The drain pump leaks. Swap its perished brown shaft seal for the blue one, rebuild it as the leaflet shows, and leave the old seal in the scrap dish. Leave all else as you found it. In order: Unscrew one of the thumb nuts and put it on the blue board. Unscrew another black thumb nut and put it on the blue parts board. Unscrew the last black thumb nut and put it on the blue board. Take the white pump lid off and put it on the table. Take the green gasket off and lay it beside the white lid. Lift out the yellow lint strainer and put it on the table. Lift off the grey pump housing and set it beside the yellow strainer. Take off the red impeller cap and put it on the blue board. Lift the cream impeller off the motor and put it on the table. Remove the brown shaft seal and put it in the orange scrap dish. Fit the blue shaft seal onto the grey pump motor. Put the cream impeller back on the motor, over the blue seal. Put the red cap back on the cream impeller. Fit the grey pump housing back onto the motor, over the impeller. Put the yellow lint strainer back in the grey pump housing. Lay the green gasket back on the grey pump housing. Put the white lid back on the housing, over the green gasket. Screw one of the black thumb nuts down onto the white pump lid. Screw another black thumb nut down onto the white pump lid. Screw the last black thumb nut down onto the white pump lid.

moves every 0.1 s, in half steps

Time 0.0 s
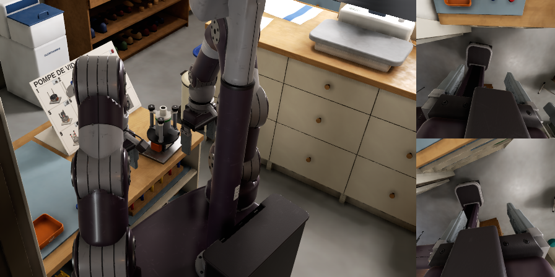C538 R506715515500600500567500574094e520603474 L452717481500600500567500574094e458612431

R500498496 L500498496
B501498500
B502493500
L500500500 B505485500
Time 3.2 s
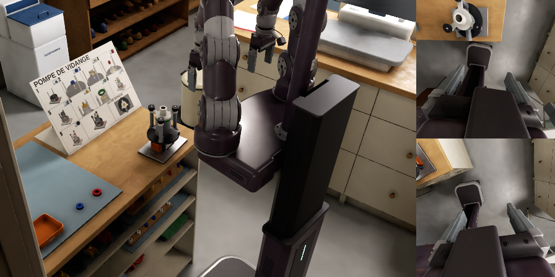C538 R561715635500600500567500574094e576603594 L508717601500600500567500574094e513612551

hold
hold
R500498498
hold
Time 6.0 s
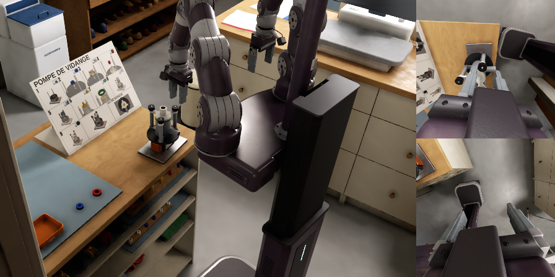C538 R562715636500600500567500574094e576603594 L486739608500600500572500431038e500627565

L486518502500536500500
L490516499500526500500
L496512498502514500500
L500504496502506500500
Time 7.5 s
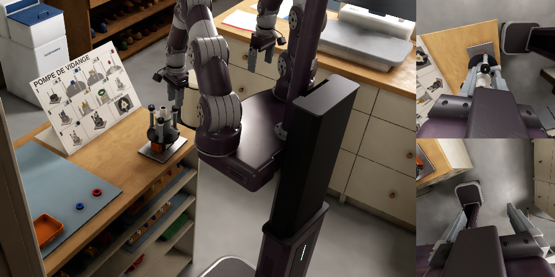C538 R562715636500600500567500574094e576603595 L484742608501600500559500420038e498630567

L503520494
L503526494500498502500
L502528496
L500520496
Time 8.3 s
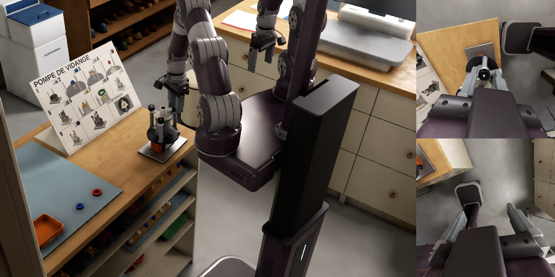C538 R562715636500600500567500574094e576603594 L485749608500600500560500420038e498634570

hold
hold
hold
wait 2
L501498494500454500500
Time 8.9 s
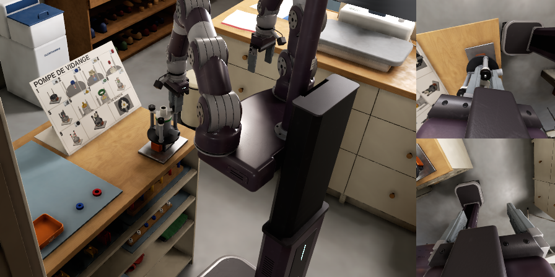C538 R562715636500600500567500574094e576603594 L485749608500600500560500420024e498634570

L499498494500408500500
L499498494500388500500
L499498494500386500500
L499500492500386500500
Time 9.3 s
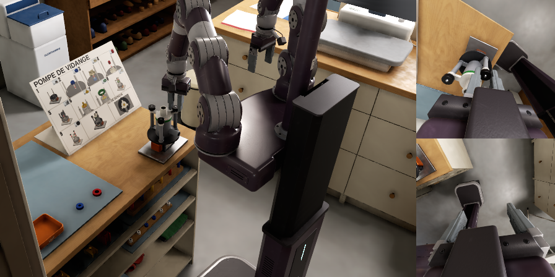C538 R562715636500600500567500574094e576603594 L485749608500600500596500471024e497634570

L499500492500386500500
L499500492500386500500
L501498492500386500500
L501498492500386500500
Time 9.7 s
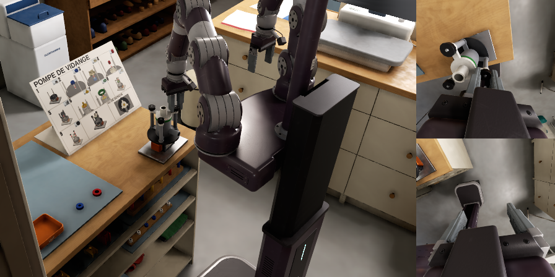C538 R562715636500600500567500574094e576603594 L485749608500600500581500559024e497634569

L501498492500386500500
L501498494500386500500
L501498494500386500500
L501498494500386500500
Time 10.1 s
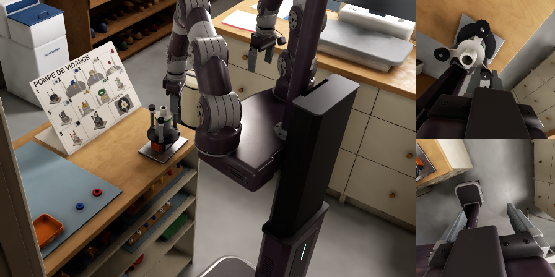C538 R562715636500600500567500574094e576603594 L485749608500600500521500598024e497635569

L501498494500386500500
L501498494500386500500
L501498494500386500500
L501498494500386500500
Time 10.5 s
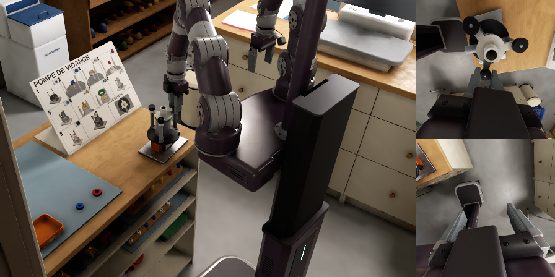C538 R562715636500600500567500574094e576603594 L485749608500600500442500581024e497635569

L501498494502386500500
L501498494502386500500
L500498496500394500515
L500498496500432500514
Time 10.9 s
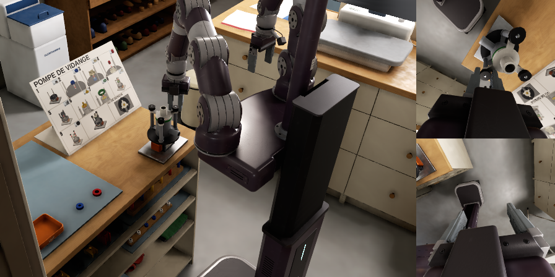C538 R562715636500600500567500574094e576603594 L485749608500600500400500504039e497635569

L500498496500474500500
hold
L500500498500506500500
L500498498500546500500
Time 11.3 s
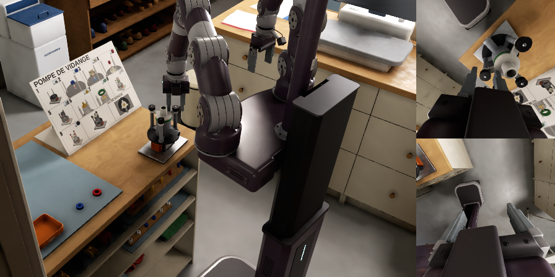C538 R562715636500600500567500574094e576603595 L485749607500600500400500493038e497635569

L500498496500588500500
L500498496500608500500
L500498496502612500500
L500496498502614500500
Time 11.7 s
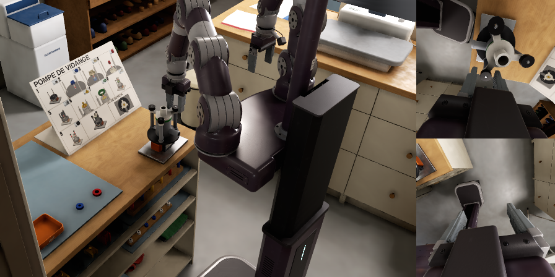C538 R562715636500600500567500574094e576603594 L485749608500600500415500552038e498635569

Re500502500 L498496498500614500500e497494506
L498496498500612500500
L500500498500612500500
L500500498500612500500
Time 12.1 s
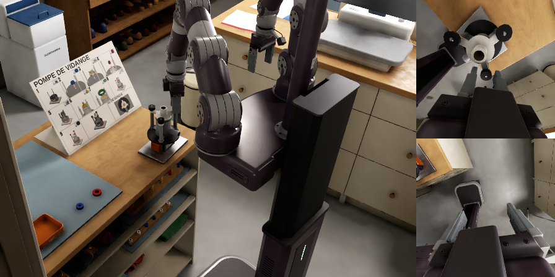C538 R562715636500600500567500574094e576604594 L484749608500600500492500600038e497634570

L500498498500612500500
L500496496500612500500
L500498496500612500500
L500498496500614500500
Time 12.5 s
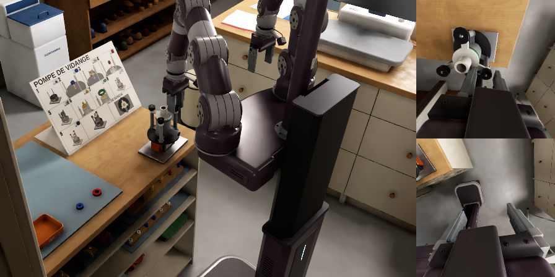C538 R562715636500600500567500574094e576604594 L485748607500600500568500573038e497634570

L500498498500612500500
L500498498500612500500
L500500498500612500500
L500500498500614500500
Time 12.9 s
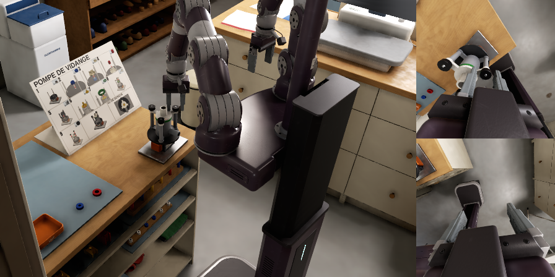C538 R562715636500600500567500574094e576604594 L485749608500600500600500499038e497634570

L500498496500612500500
L500498496500612500500
L500498498500612500500
L500498498500612500500
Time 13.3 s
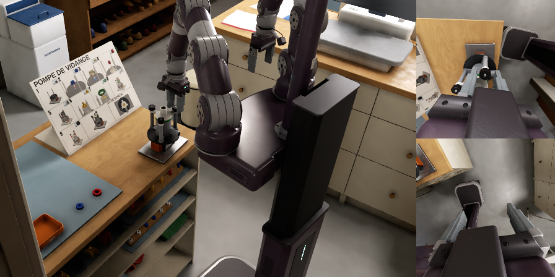C538 R562715636500600500567500574094e576604594 L485749608500600500574500433038e497634570

L500498496502612500500
L500498496502612500500
L500498496500614500500
L500498498500614500500
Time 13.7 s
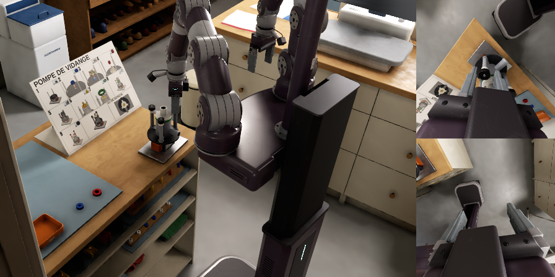C538 R562715636500600500567500574094e576604594 L485749607500600500490500401038e497634569

L500498498500612500500
L500498496502612500500
L500498496502604500500
L500500496500566500500
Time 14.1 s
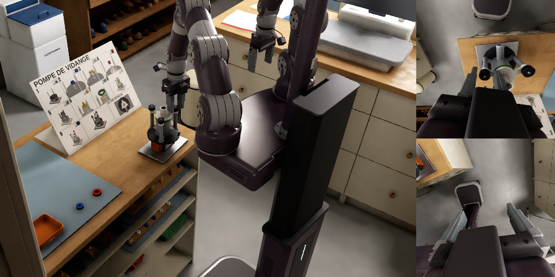C538 R562715636500600500567500574094e576604594 L485748607500600500421500439038e497634569

L500498496500524500500
L500498496500504500500
L498498498500500500462
hold
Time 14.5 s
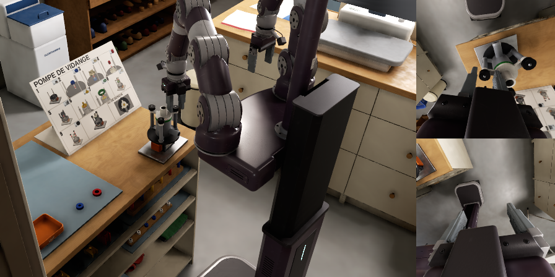C538 R562715636500600500567500574094e576604594 L485748608500600500415500448025e497634569

hold
hold
hold
hold
L499498494500454500500
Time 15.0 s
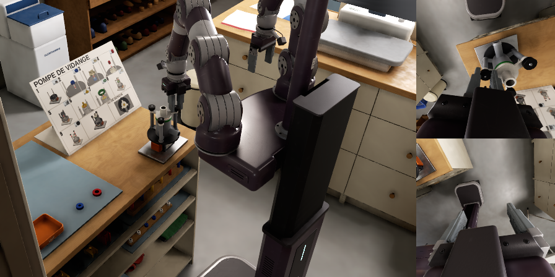C538 R562715636500600500567500574094e576604594 L485748608500600500415500448024e497634569

L499498494500408500500
L499498494500388500500
L497498494500386500500
L497498494500384500500
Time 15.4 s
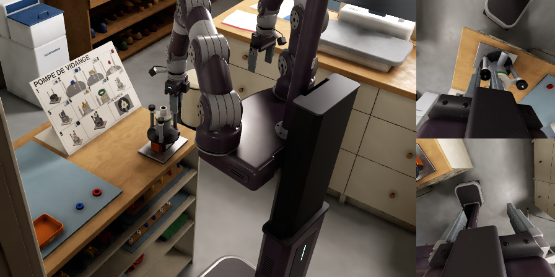C538 R562715636500600500567500574094e576603594 L485748608500600500471500404024e497634569

L497498494500384500500
L497498494500386500500
L497498494500386500500
L497498492500386500500
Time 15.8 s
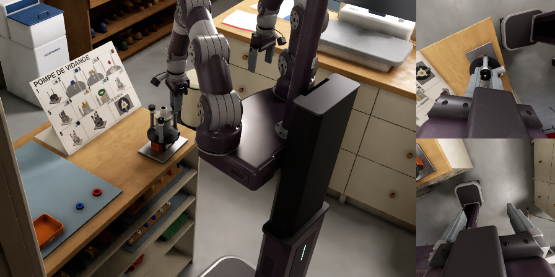C538 R562715636500600500567500574094e576603594 L485748608500600500542500409024e497634569

L497498492500386500500
L497498492500384500500
L497500490500384500500
L499500490498386500500
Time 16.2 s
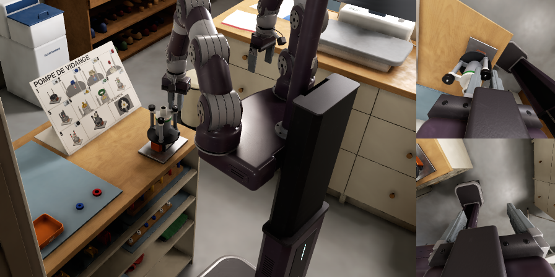C538 R562715636500600500567500574094e576603594 L485748608500600501598500481024e497634569

L499500490498386500500
L501500490498386500500
L501500490498386500500
L501500490498386498500
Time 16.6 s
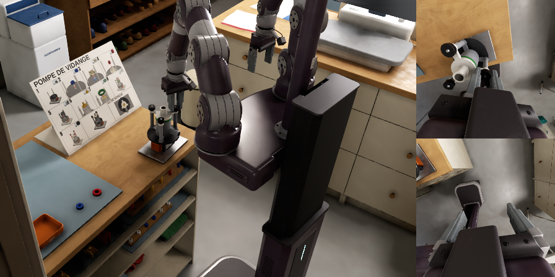C538 R561715636500600500567500574094e576603594 L484748608499600501581500559024e498634569

L503500490500386498500
L503500490500386498500
L503500490500386498500
L503500490500386498500
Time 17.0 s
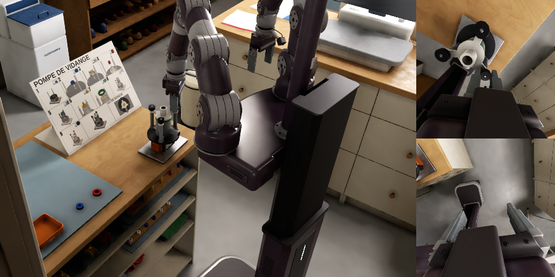C538 R561715636500600500567500574094e576603594 L484748608499600500521500598024e498634569

L503500492500386498500
L503500492500386498500
L503500492500386498500
L503500492500384498500
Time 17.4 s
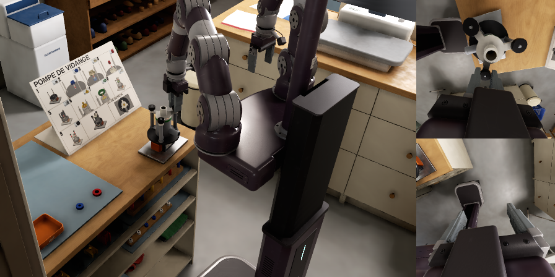C538 R562715636500600500567500574094e576603594 L484748608499600500442500582024e498634569

L501498494500386500500
L500498496500386500500
L500498496500392500515
L498498496500432500514
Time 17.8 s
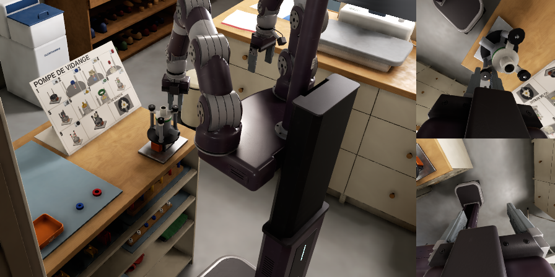C538 R562715636500600500567500574094e576604594 L484748608500600500401500512024e498635569

hold
L500498498502496500500
L500498498502508500500
L500498498500546500500
